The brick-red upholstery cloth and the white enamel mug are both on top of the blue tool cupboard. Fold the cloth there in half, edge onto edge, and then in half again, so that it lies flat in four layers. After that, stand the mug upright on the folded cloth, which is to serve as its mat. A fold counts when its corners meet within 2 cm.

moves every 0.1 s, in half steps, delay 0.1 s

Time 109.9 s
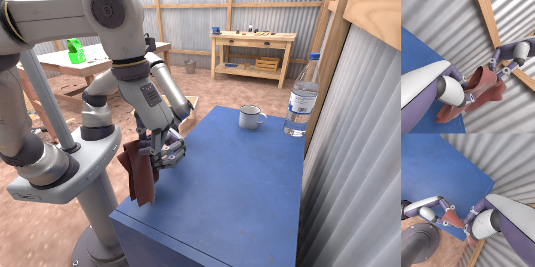C533 R468560346454586524576552461000t517550634i523563639m505560638r486574634 L470583353450500413413500550000t516460638i523444638m506445639r488445634

Lt505462482i498523489m500513492
Lm500513493
hold
hold
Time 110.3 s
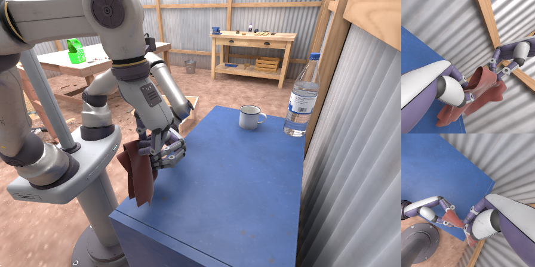C533 R468560346454586524576552461000t517550634i523563639m506560638r486574634 L470583353450500413413500550000t516459638i523444638m505446639r488447634

hold
hold
hold
hold
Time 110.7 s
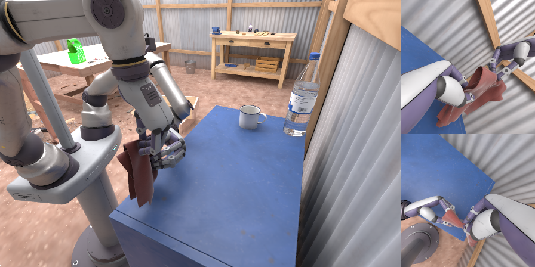C533 R468560346454586524576552461000t517550634i523563639m505560638r486574634 L470583353450500413413500550000t516459638i523444638m505446639r488447634

hold
hold
hold
hold
